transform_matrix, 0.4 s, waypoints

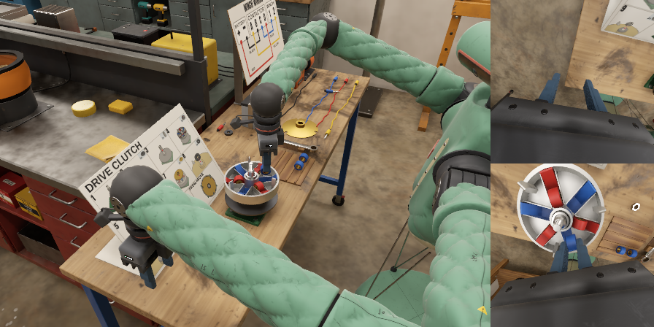R 580 273 151, 0 0 -100, 49 -87 0, 17. L 612 725 197, 0 0 -100, 0 -100 0, 46. Base. Camera 253 1046 807, 36 -70 -61, -90 -44 -2
right matrix: 0.873 0.488 0.001 0.580 0.488 -0.873 -0.003 0.273 0.000 0.004 -1.000 0.151; gripper: 0.017
left matrix: 1.000 0.002 0.001 0.612 0.002 -1.000 -0.002 0.725 0.001 0.002 -1.000 0.197; gripper: 0.046
base: 0.000 0.000 0.000

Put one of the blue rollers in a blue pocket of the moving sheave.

right matrix: 0.864 0.503 0.001 0.578 0.503 -0.864 -0.003 0.282 -0.001 0.003 -1.000 0.148; gripper: 0.000
left matrix: 1.000 0.002 0.002 0.612 0.002 -1.000 -0.002 0.724 0.002 0.002 -1.000 0.198
